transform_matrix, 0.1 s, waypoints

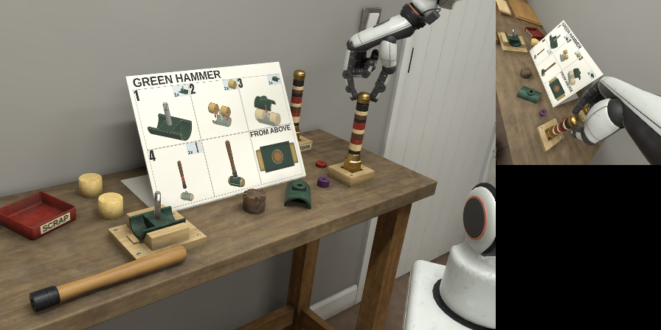R 371 -379 229, 0 0 -100, 100 3 0, 13, tips 13 41 177, 28 86 178, 9 63 99, -14 58 89, -30 57 80. Base. Camera 242 878 561, 28 -87 -41, -94 -34 7
matrix: -0.033 0.999 0.000 0.371 0.999 0.033 -0.002 -0.379 -0.002 0.000 -1.000 0.229; gripper: 0.013; thumb: 0.013 0.041 0.177; index: 0.028 0.086 0.178; middle: 0.009 0.063 0.099; ring: -0.014 0.058 0.089; little: -0.030 0.057 0.080
base: 0.000 0.000 0.000

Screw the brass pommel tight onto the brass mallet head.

matrix: -0.019 1.000 0.002 0.371 1.000 0.019 -0.001 -0.379 -0.001 0.002 -1.000 0.230; gripper: 0.000; thumb: 0.024 0.050 0.175; index: 0.024 0.079 0.175; little: -0.030 0.058 0.079
base: 0.000 0.000 0.001
